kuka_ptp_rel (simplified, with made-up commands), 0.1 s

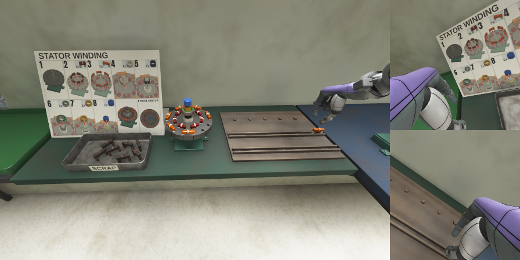R joints 144 75 -110 89 84 -53 19, 585 -432 93, 1 1 -100, 100 -2 1, 9, tips 15 29 124, 15 64 125, 6 43 74, -10 40 66. L joints 150 83 -92 111 72 -88 50, 495 418 204, 0 0 -100, -91 -42 0, 21, tips 15 -22 124, 15 -71 125, 6 -43 74, -10 -40 66. Torso joints 306. Base. Head -3 41. Camera 202 -4 385, 75 -3 -66, -4 -100 0

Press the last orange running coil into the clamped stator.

R: PTP_REL {A1 -1.79, A2 -0.67, A3 0.37, A4 -3.54, A5 2.18, A6 1.41, A7 -3.52}
R: GRIP(9.3)
L: GRIP(20.4)
